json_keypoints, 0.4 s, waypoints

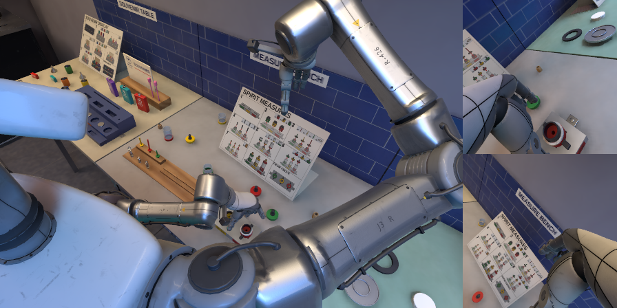R 600 -207 500, 0 0 -100, 100 0 0, 104, tips 9 -10 133, 25 112 135, 7 113 135, -11 113 131. L 450 -170 92, -6 -6 -100, -71 70 0, 72, tips 9 9 133, 16 -112 135, 7 -47 81, -11 -43 71. Base. Camera -2 -281 892, 65 24 -72, 36 -93 1
{"right": {"points": [600.4, -207.5, 619.6, 538.3, -207.4, 499.8, 662.0, -207.3, 499.5], "thumb": [8.8, -9.9, 133.1], "index": [24.9, 112.3, 134.9], "middle": [6.5, 112.7, 135.3], "ring": [-11.4, 113.1, 131.3]}, "left": {"points": [456.7, -163.3, 211.9, 417.2, -137.7, 92.3, 482.6, -202.1, 92.2], "thumb": [9.0, 8.6, 133.3], "index": [16.5, -111.5, 134.5], "middle": [7.0, -47.1, 80.6], "ring": [-10.9, -43.2, 70.9]}, "base": [0.0, 0.0, 0.000]}

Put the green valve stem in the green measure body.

{"right": {"points": [600.5, -206.9, 619.7, 538.4, -206.9, 499.8, 662.1, -206.9, 499.5]}, "left": {"points": [484.0, -96.1, 220.3, 453.9, -79.1, 100.5, 503.8, -125.3, 100.7], "thumb": [12.1, -9.2, 134.2], "index": [16.6, -96.1, 135.6], "middle": [7.1, -47.1, 80.4], "ring": [-10.9, -43.1, 70.9]}, "base": [0.2, 0.1, 0.000]}
